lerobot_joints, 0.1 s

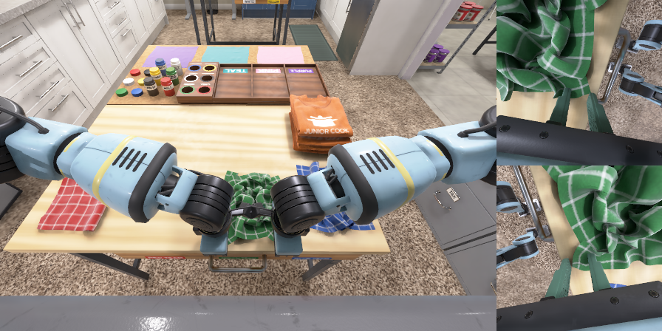R joints 115 25 -112 125 71 -73 14, 353 -77 773, 5 0 -100, 100 0 5, 28. L joints 116 22 -112 123 72 -73 14, 354 65 774, 4 0 -100, -100 1 -4, 27. Torso joints 380. Base. Head 0 53. Camera 198 0 1274, 61 0 -80, 0 -100 0
{"right_j1.pos": 115.4, "right_j2.pos": 25.0, "right_j3.pos": -111.9, "right_j4.pos": 124.7, "right_j5.pos": 70.7, "right_j6.pos": -73.4, "right_j7.pos": 13.9, "right_grip.pos": 26, "left_j1.pos": 116.3, "left_j2.pos": 22.4, "left_j3.pos": -112.4, "left_j4.pos": 123.2, "left_j5.pos": 72.0, "left_j6.pos": -72.7, "left_j7.pos": 14.1, "left_grip.pos": 24, "t1.pos": 379.5, "forward.pos": 0.0, "left.pos": 0.0, "turn_left.pos": 0.0, "pan.pos": 0.0, "tilt.pos": 52.8}

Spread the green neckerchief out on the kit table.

{"right_j1.pos": 115.3, "right_j2.pos": 25.2, "right_j3.pos": -112.1, "right_j4.pos": 124.6, "right_j5.pos": 70.3, "right_j6.pos": -73.2, "right_j7.pos": 13.8, "right_grip.pos": 24, "left_j1.pos": 116.1, "left_j2.pos": 22.3, "left_j3.pos": -112.6, "left_j4.pos": 123.1, "left_j5.pos": 71.2, "left_j6.pos": -72.7, "left_j7.pos": 14.6, "left_grip.pos": 22, "t1.pos": 379.3, "forward.pos": 0.0, "left.pos": 0.0, "turn_left.pos": 0.0, "pan.pos": 0.0, "tilt.pos": 52.8}
